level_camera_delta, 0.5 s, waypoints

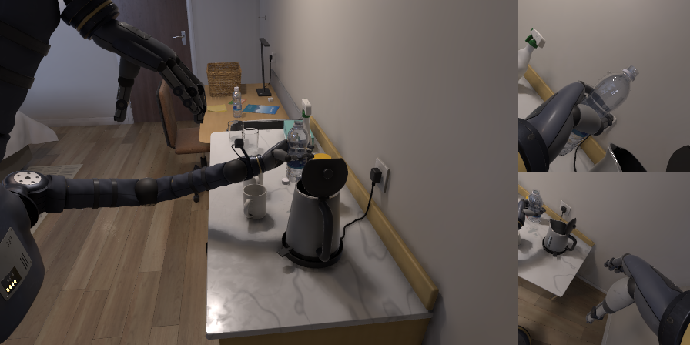R -152 176 509, 0 100 0, 99 0 11, 96, tips 15 -12 123, 21 106 124, 4 106 125, -13 107 122, -28 104 102. L 143 448 929, 91 -4 -41, -38 31 -87, 14, tips 20 -36 123, 20 -73 124, 0 -57 128, -13 -59 120, -28 -67 109. Camera 697, 0 48 88, 100 0 0

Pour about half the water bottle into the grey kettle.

R498499500500500500500 L507490471556500517486t499473489i501503500m505520492r501501500l501502500
